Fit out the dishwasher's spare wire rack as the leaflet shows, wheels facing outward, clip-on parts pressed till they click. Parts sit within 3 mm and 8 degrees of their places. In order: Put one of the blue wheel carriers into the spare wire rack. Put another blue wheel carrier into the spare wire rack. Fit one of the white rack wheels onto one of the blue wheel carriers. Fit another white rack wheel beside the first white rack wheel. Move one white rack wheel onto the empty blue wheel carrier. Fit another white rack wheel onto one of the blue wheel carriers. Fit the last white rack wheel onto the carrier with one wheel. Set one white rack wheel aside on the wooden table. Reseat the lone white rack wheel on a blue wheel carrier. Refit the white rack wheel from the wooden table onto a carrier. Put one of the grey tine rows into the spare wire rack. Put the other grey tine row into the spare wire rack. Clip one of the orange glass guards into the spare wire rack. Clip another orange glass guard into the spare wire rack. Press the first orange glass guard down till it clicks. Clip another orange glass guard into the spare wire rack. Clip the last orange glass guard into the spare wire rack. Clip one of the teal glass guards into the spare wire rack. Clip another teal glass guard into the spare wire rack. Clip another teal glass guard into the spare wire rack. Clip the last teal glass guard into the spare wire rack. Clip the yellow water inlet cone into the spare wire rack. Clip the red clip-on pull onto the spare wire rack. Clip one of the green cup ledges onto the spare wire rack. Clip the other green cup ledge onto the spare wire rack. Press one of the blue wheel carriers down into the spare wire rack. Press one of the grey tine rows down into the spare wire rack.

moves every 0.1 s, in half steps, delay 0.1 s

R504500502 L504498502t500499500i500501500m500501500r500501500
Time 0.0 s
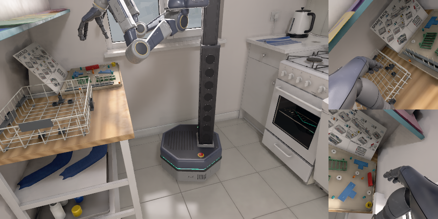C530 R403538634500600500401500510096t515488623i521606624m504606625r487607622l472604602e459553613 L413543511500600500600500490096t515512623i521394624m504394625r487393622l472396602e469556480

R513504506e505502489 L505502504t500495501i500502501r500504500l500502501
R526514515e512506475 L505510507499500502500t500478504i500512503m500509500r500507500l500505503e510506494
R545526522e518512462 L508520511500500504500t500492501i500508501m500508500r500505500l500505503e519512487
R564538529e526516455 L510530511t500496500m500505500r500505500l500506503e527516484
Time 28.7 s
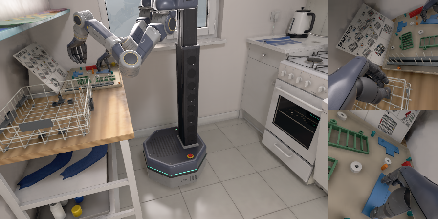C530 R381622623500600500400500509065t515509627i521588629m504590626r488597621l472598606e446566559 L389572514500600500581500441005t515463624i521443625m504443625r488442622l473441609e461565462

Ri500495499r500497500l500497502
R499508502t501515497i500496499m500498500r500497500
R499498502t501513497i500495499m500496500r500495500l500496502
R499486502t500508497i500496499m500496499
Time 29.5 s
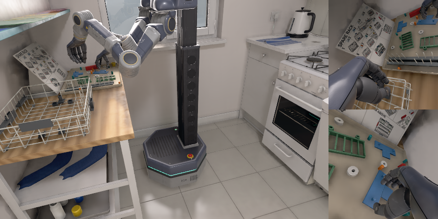C530 R380616623499600500401500512053t516517625i521584626m504587626r488590621l472591608e445564558 L389572514500600500581500441005t515463624i521443625m504443625r488442622l473441609e461565462

R488494501500532500500t500487499i500507499m500506500r500505500l500504498e507458481
R488496501500534500500t500492499i500506500m500505500r500505500l500504498e504458482
R491498500500534500500e503458484
R492496503500534500500t500496500i500503500m500504500r500503500l500503499e500456487
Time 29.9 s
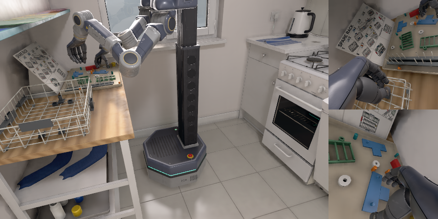C530 R378615623500600499407500536079t515500624i521594626m504594626r488594621l472595607e446556554 L389572514500600500581500441005t515463624i521443625m504443625r488442622l473441609e461565462

R490496502500534500500e494452490
R490496502500534500500t500498500i500502500m500502500r500502500l500501500e490452493
R490496502500534500500e492452494
R489496504500534500500t500498500i500502500m500502500r500502500l500501499e490458497
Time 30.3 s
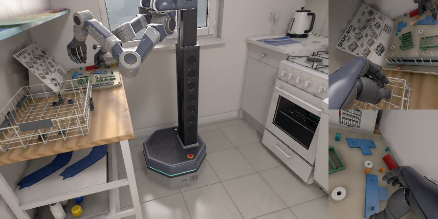C530 R375614623500600499419500559084t515497624i521597626m504597626r488597621l472598606e445546551 L389572514500600500581500441005t515463624i521443625m504443625r488442622l473441609e461565462

R489496504500534500500e488468501
R492498503500534500500t500498500i500501500m500502500r500502500l500502499e493484501
R492496503500534500500t500499500e497502501
R491496505500534500500t500499500i500502500m500502500r500502500l499504498e499518502
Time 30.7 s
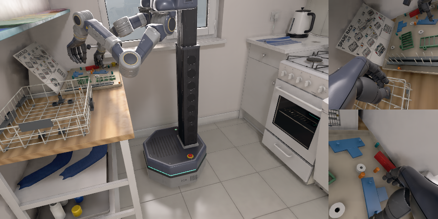C530 R373613623499600499437500577089t515495624i521599626m504599626r488599622l473596606e443539551 L389572514500600500581500441005t515463624i521443625m504443625r488442622l473441609e461565462

R491496505500534500500t500499500i500501500e498526504
R492496503500534500500t500498500i500502500m500502500r500502500l500503498e495526506
R492496503500534500500i500501500e489524508
R492496503500534500500i500501500m500502500r500502500l500504498e487522509
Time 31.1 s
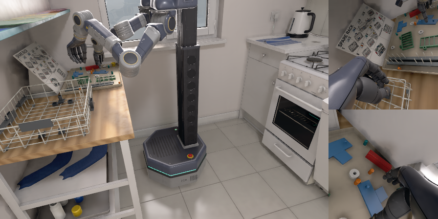C530 R370612623499600500458500591093t515493624i521601626m504601626r488601622l473597606e443543552 L389572514500600500581500441005t515463624i521443625m504443625r488442622l473441609e461565462

R492498503500534500500l499504498e481520513
R490496502500534500500t500499500i500501500m500502500r500502500l499505498
R491496505500534500500
R491496505500534500500t500498500i500502500m500502500r500502500
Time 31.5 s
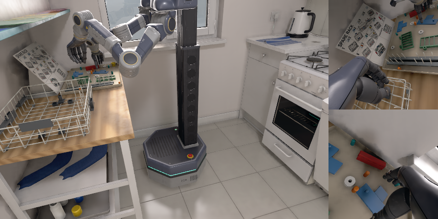C530 R368612623500600501483499599095t515491624i521602625m504603626r488603622l472601604e440547554 L389572514500600500581500441005t515463624i521443625m504443625r488442622l473441609e461565462

R491496505500534500500
R492496503498530499500l500501499e469498518
R495498502498524499500t500499500e473494516
R495498502499516502500
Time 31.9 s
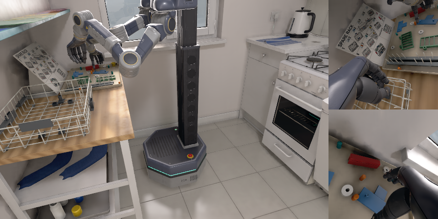C530 R366611624500600500507500600096t515490624i521604625m504604626r488604622l472602603e434548558 L389572514500600500581500441005t515463624i521443625m504443625r488442622l473441609e461565462

hold
R502498501500502500500
hold
R501500503
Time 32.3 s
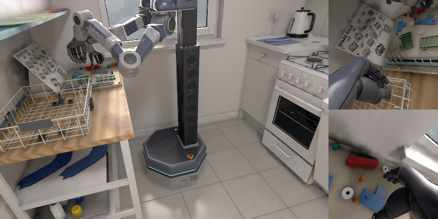C530 R366611624499600501513499599096t515489623i521604625m504604626r488605622l472603603e432548559 L389572514500600500581500441005t515463624i521443625m504443625r488442622l473441609e461565462

hold
Ri499501500m500490500r500495501l500500501
Rt501499500i497501500m500464490r500473498l501489505
Ri495501499m501446468r501442476l505455502
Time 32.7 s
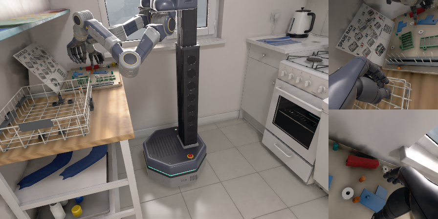C530 R365611624500600501512500599096t515490624i520605624m504597626r488601622l472603603e432548559 L389572514500600500581500441005t515463624i521443625m504443625r488442622l473441609e461565462

Rt500498499i495501499m502455453r502444451l508438478
Rm502478462r504469453l506452455
Rm501494481r502493473l504482458
Rm500499494l500499480
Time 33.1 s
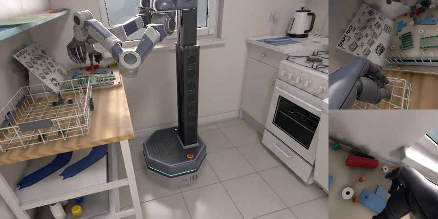C530 R365611624500600501512499599072t515488623i515606624m506544578r490540574l479537573e432548559 L389572514500600500581500441005t515463624i521443625m504443625r488442622l473441609e461565462

Rr500500498l500502494
Rr500501496l501501497
Rm500500499
Rr500500498
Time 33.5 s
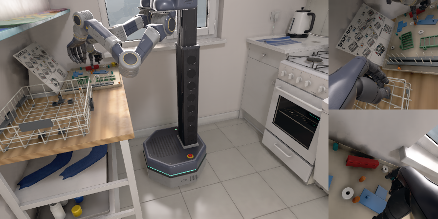C530 R365611624500600501512500599072t515488623i515606623m506544575r490540568l479540561e432548559 L389572514500600500581500441005t515463624i521443625m504443625r488442622l473441609e461565462

Rr500500499
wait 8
R502506501t500504502i500496502
R500512500t500510502i500490502
R496520503t500510502i500491502
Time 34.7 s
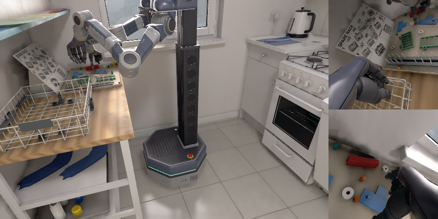C530 R365612624500600501512499599069t515490623i515604624m506544574r490540567l479540560e432548559 L389572514500600500581500441005t515463624i521443625m504443625r488442622l473441609e461565462

R494524504t500511500i500490500
R494526504t500509497
R495526502t500510491i500497497
R495526502t501513483i500493488e490508511
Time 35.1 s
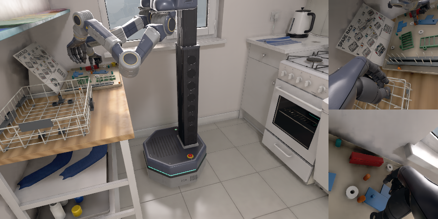C530 R364617624500600501513500599047t515504623i515590626m506544574r490540567l479540560e431552561 L389572514500600500581500441005t515463624i521443625m504443625r488442622l473441609e461565462

R496526500i501489482
R497526501t500506499i501493496m500500499r500500499l500500499
R500528500t499499500i500500497m500499500l500499500
R502526501t500502498i500498499
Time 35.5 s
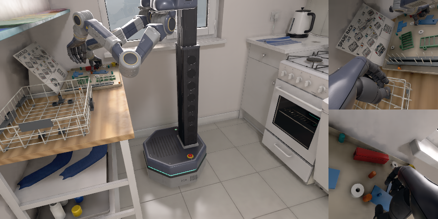C530 R363623624500600501513499599031t516516612i516580615m506544574r490540566l479540559e429554563 L389572514500600500581500441005t515463624i521443625m504443625r488442622l473441609e461565462

R502524501t500509494i501490494m500500498r500500498l500500498
R501520503t500500498i500500496m500501500r499500500l500501500
R501514503t500501500i500498498l500501500
R500510500t500495500i500505498r500500501l500500501
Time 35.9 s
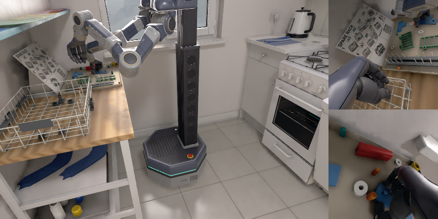C530 R363628624500600501513499599024t516519607i516574608m506544573r490540565l479540559e429557564 L389572514500600500581500441005t515463624i521443625m504443625r488442622l473441609e461565462

Rt500495500i499505499m500500501
R502508501498500499500i500506499
R502506501t500494500
Rt501501500i500496500
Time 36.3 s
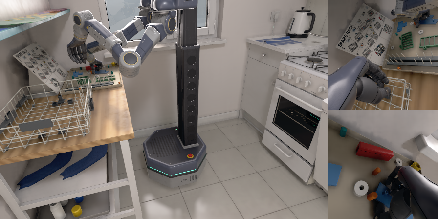C530 R363628624499600500513500599028t515519607i516580607m506544574r490540566l479539559e429558564 L389572514500600500581500441005t515463624i521443625m504443625r488442622l473441609e461565462

Rt501503500i500493501
hold
Rt501503500i500496501
R502504501t501503500i500496501
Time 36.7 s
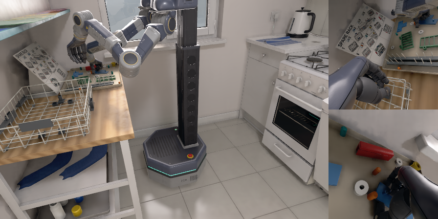C530 R363628624499600500513500599023t516521606i516574607m506544574r490540566l479539559e429557564 L389572514500600500581500441005t515463624i521443625m504443625r488442622l473441609e461565462

Ri501495501
Rt500499500i500499500
Rt500501499i500498499m500500498r500500498l500500498
Rt500504499i500496499m500500497r500500497
Rm500500497r500500497l501500497
Rt501505499i501494499m500500497r500500497
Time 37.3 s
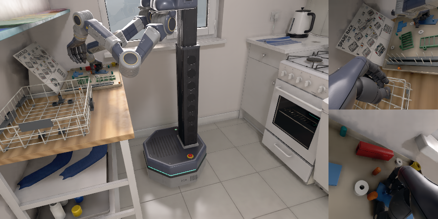C530 R363628624500600500513500599022t516521606i517573607m506544573r490540564l478539558e429558564 L389572514500600500581500441005t515463624i521443625m504443625r488442622l473441609e461565462

Rm500500497r500500497l501501498
Rm500500497r500500497l501500498
R502502501m500500497r500500497l500500498 Lm500499500l500499500
R502496501 L502500510505498498500
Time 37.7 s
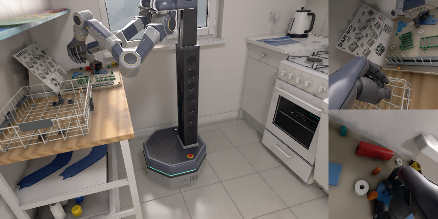C530 R363628624500600500513500599021t516521606i517572607m506544568r490540560l479540555e429558564 L389572514500600500581500441005t515463624i521443625m504443625r488442622l473441609e461565462

R502488501m500500497r500501497l500500498 L503500517512496494500t500502500i500499500r500499500l500498500
R504478502e498484495 L507502523518492491500m500499500
R505472503t500505499m500500497l500501498 L510502529521490488500t500502500i500498500m500498500r500498500l500498500
R508470502 L513502533523488489500
